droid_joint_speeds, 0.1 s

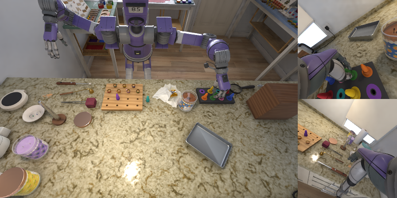R joints 110 119 -35 121 109 -87 18, 297 -437 207, 0 0 -100, 99 -12 0, 96, tips 15 -12 123, 21 106 124, 4 106 125, -13 107 122. L joints 107 82 -59 98 71 -73 30, 534 472 62, 1 2 -100, -97 -26 -1, 7, tips 16 -36 125, 24 -58 125, 5 -57 125, -10 -43 56. Torso joints 327. Base. Camera 1003 16 694, -57 6 -82, 5 100 4

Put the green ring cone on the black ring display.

[0.00, 0.00, 0.00, 0.00, 0.00, 0.00, 0.00, 0.00, 0.000, 0.000, 0.000, 0.000, 0.000, 0.000, 0.000, 0.000, 0.000, 0.000, 0.000, 0.000, 0.00, 0.00, 0.00, 0.00, 0.00, 0.00, 0.00, 1.00, 0.000, 0.000, 0.000, 0.000, 0.000, 0.000, 0.000, 0.000, 0.000, 0.000, 0.000, 0.000, 0.000, 0.000, 0.000, 0.00]
